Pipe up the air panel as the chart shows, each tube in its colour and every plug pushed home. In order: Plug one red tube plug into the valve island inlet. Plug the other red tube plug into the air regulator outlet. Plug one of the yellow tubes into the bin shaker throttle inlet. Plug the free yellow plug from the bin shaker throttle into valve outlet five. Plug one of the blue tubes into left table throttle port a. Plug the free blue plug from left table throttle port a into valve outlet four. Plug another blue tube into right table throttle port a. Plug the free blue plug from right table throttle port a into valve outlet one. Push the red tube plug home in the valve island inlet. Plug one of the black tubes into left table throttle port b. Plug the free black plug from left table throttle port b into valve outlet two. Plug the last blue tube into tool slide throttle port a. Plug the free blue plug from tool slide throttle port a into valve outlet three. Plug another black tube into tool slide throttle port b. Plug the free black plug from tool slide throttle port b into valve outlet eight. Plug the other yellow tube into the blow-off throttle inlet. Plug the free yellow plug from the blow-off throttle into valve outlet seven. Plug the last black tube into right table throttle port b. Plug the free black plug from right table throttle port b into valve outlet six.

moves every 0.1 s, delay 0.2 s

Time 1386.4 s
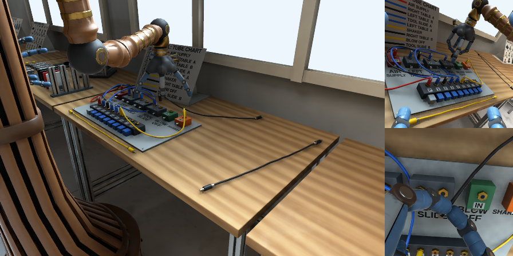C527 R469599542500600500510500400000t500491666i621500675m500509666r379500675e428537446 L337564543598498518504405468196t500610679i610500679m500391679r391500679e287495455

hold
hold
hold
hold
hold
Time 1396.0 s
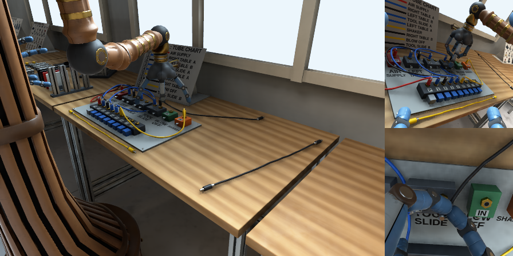C527 R469606541500600500510500400000t500492665i616500677m500509666r384500677e428537446 L337564543598498518504405468196t500610679i610500679m500391679r391500679e287495455

hold
Rm500485489
R501500499t500509493m500487490
R501498499m500488491
R501498500t500507495m500491494r502500501
Ri502500499r499500500
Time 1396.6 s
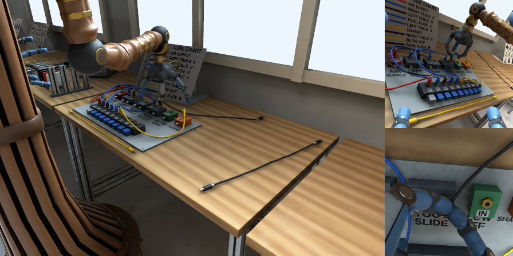C527 R469606541500600500510500400000t500492665i615500677m500509666r384500677e429537446 L337564543598498518504405468196t500610679i610500679m500391679r391500679e287495455

Rt500506495i505500498m500492494r496500498
Ri507500497r494500497
Rm500491494r494500497
Ri504500498
Rt500503496i508500496m500495495r492500495
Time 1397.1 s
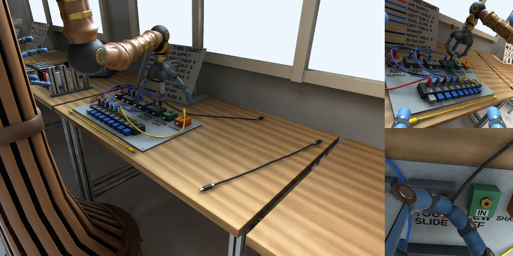C527 R469606542500600500510500400000t500492666i619500675m500509666r381500676e428537446 L337564543598498518504405468196t500610679i610500679m500391679r391500679e287495455

Rt500497497i516500490m500502496r484500490
Rt500493497i516500489m499506497r484500489
Rt500493498i516500488m499507498r485500490
Rt500495500i512500491r489500492
Rr492500494
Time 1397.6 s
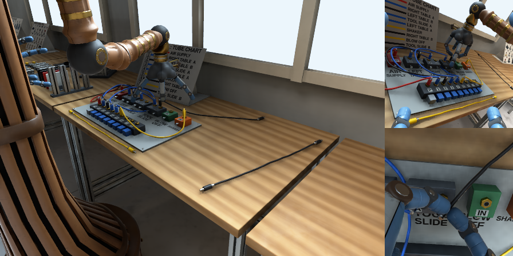C527 R469606542500600500510500400005t500487663i636500665m500512662r364500665e428537446 L337564543598498518504405468196t500610679i610500679m500391679r391500679e287495455

Rm500501500
hold
R500498500
hold
R500497499
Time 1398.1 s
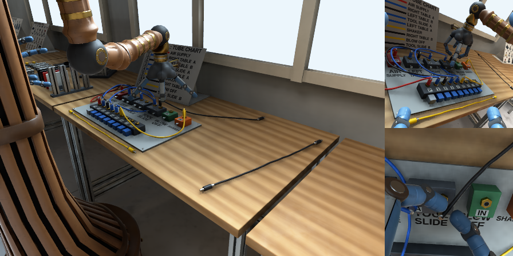C527 R469606542500600500510500400012t500484663i646500657m500516663r354500658e428537446 L337564543598498518504405468196t500610679i610500679m500391679r391500679e287495455

R500497499
R500495499
R500493500
R500492500
R500494499
